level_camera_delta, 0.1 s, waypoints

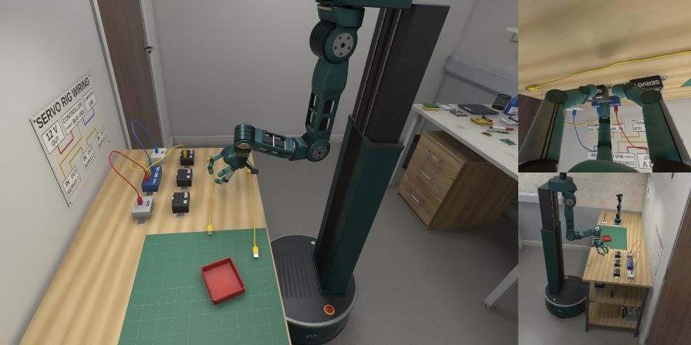R -125 626 861, -61 79 7, -54 -34 -77, 27, tips 0 -22 152, 19 11 152, -19 11 152. Base. Camera 701, 3 57 82, 100 -6 0

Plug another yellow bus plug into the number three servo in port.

R537510538525487483499t500501499i500500500m500500500 B500500500
